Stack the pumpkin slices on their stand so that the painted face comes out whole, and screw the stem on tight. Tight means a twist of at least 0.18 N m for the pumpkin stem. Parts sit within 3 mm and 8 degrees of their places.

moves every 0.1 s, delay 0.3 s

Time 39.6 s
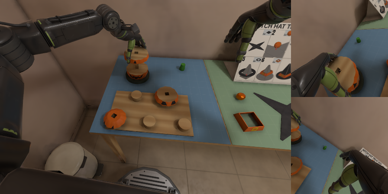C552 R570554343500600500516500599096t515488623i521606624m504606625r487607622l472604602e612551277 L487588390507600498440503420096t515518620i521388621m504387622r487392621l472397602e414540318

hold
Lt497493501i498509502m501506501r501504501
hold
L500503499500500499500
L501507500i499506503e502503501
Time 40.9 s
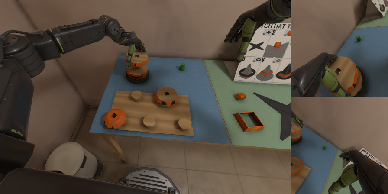C551 R570554343500600500516500599096t515488623i521606624m504606625r487607622l472604602e612551278 L488598393511599498440505420096t515519619i520389622m505388622r488393621l472397602e416546320

L501516500
L501509499
L501503500
hold
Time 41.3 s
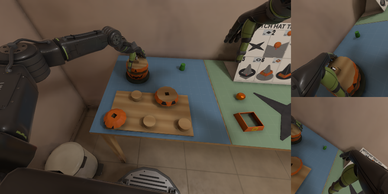C552 R570554343500600500516500599096t515488623i521606624m504606625r487607622l472604602e612551277 L488610392510599497440504420096t515519619i520390621m505388622r488393621l472397602e417552319

hold
Lt499491503m499505501
Lt499493502i500503501m499503501r500503501l500501501
L501500500t500497501i500501501m500501501r500501500l500500501
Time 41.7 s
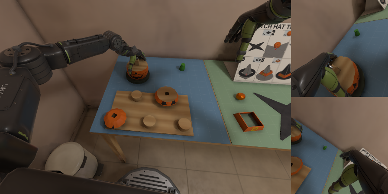C552 R570554343500600500516500599096t515488623i521606624m504606625r487607622l472604602e612551278 L488611393511599498440504420096t515519619i520390621m505388622r488393621l472397602e417552320

Lt500501499i500499499m500499499r500499499l500499499
L500499500t500503498i500497498m500497498r500496498l500497497
L500496499t500504497i500495496m500494496r500495497l500493495
L500490499t502508495i500490493m500491493r500487492l500488491
L499483498t499506496m500493495
